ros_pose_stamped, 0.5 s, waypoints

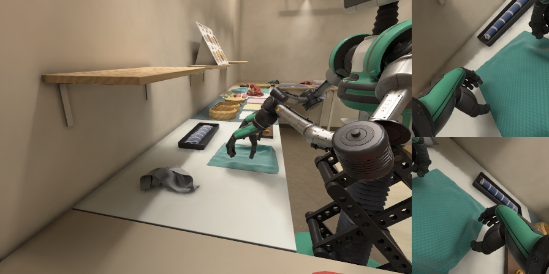R 431 -109 58, 0 0 -100, 100 -3 0, 53, tips 15 13 124, 21 81 125, 4 81 125, -13 82 122, -27 83 109. L 450 98 57, 1 0 -100, -99 15 -1, 53, tips 15 -13 125, 21 -81 125, 4 -81 125, -13 -81 121, -27 -84 110. Base. Camera 377 911 406, 25 -91 -33, -97 -26 0
right_pose: {position: {x: 0.4312, y: -0.1089, z: 0.0579}, orientation: {x: 0.718, y: 0.696, z: 0.000, w: 0.001}}
right_gripper: {position: 0.0526}
right_thumb: {thumb_x: 0.0153, thumb_y: 0.0133, thumb_z: 0.1242}
right_index: {index_x: 0.0209, index_y: 0.0806, index_z: 0.1251}
right_middle: {middle_x: 0.0036, middle_y: 0.0811, middle_z: 0.1250}
right_ring: {ring_x: -0.0130, ring_y: 0.0818, ring_z: 0.1220}
right_little: {little_x: -0.0274, little_y: 0.0834, little_z: 0.1090}
left_pose: {position: {x: 0.4496, y: 0.0983, z: 0.0568}, orientation: {x: -0.651, y: 0.759, z: -0.002, w: 0.004}}
left_gripper: {position: 0.0532}
left_thumb: {thumb_x: 0.0151, thumb_y: -0.0126, thumb_z: 0.1247}
left_index: {index_x: 0.0211, index_y: -0.0810, index_z: 0.1251}
left_middle: {middle_x: 0.0042, middle_y: -0.0805, middle_z: 0.1254}
left_ring: {ring_x: -0.0127, ring_y: -0.0813, ring_z: 0.1213}
left_little: {little_x: -0.0271, little_y: -0.0835, little_z: 0.1095}
base: {forward: 0.0000, left: 0.0000, turn_left: 0.000}

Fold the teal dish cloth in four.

right_pose: {position: {x: 0.4338, y: -0.1083, z: 0.0163}, orientation: {x: 0.724, y: 0.690, z: 0.001, w: 0.002}}
right_thumb: {thumb_x: 0.0154, thumb_y: 0.0137, thumb_z: 0.1243}
right_index: {index_x: 0.0208, index_y: 0.0808, index_z: 0.1251}
right_middle: {middle_x: 0.0036, middle_y: 0.0809, middle_z: 0.1250}
right_ring: {ring_x: -0.0130, ring_y: 0.0817, ring_z: 0.1220}
right_little: {little_x: -0.0274, little_y: 0.0838, little_z: 0.1090}
left_pose: {position: {x: 0.4492, y: 0.0999, z: 0.0160}, orientation: {x: -0.662, y: 0.749, z: -0.001, w: 0.005}}
left_thumb: {thumb_x: 0.0152, thumb_y: -0.0122, thumb_z: 0.1245}
left_index: {index_x: 0.0209, index_y: -0.0815, index_z: 0.1251}
left_middle: {middle_x: 0.0042, middle_y: -0.0806, middle_z: 0.1253}
left_ring: {ring_x: -0.0123, ring_y: -0.0815, ring_z: 0.1221}
left_little: {little_x: -0.0270, little_y: -0.0837, little_z: 0.1095}
base: {forward: 0.0001, left: 0.0000, turn_left: 0.000}
